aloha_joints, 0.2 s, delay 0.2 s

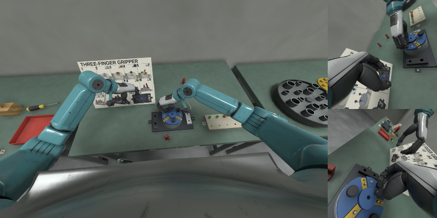R joints 43 27 -61 92 62 -59 -26, 427 -44 102, 0 -1 -100, 27 96 -1, 25, tips 15 27 124, 24 67 125, 6 67 125. L joints 31 29 -31 104 49 -75 -12, 466 138 171, 0 0 -100, -65 76 0, 30, tips 15 -24 124, 24 -70 125, 6 -69 125. Torso joints 459. Base. Camera 96 -6 651, 53 -4 -85, -8 -100 0
[0.538, 0.509, -0.548, 1.817, 0.862, -1.313, -0.215, 0.32, 0.015, -0.024, 0.124, 0.024, -0.070, 0.125, 0.006, -0.069, 0.125, 0.747, 0.471, -1.063, 1.609, 1.082, -1.026, -0.448, 0.26, 0.015, 0.027, 0.124, 0.024, 0.067, 0.125, 0.006, 0.067, 0.125, 0.459, 0.000, 0.000, 0.000]

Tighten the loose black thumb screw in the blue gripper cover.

[0.538, 0.510, -0.547, 1.817, 0.863, -1.312, -0.216, 0.32, 0.015, -0.024, 0.124, 0.024, -0.070, 0.125, 0.006, -0.070, 0.125, 0.976, 0.240, -1.152, 1.084, 1.564, -1.430, -1.542, 0.21, 0.015, 0.032, 0.124, 0.024, 0.063, 0.125, 0.006, 0.063, 0.125, 0.459, 0.000, 0.000, 0.000]
